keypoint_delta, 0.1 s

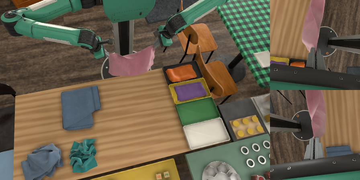R -133 879 615, 33 91 24, 24 17 -96, 2. L 147 878 683, -40 91 6, -24 -17 95, 2. Base. Camera 1293, 3 91 41, 100 -3 0

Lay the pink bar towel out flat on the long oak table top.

R500512500498499504500501495 L500512500498499504500501495 B500500500
